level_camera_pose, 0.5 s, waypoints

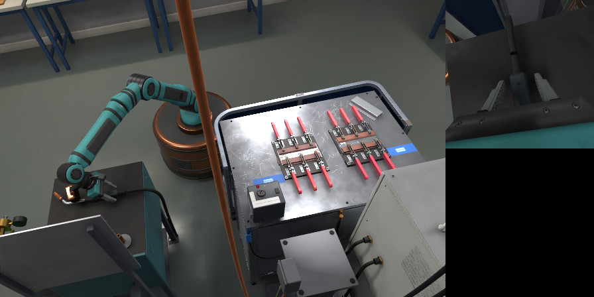R -614 1259 800, 47 88 9, 19 0 -98, 60. Base. Camera 1340, -7 77 63, 100 9 0
R346815450547588509519500402060 B500500500

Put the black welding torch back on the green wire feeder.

R345785452528596505519500402090
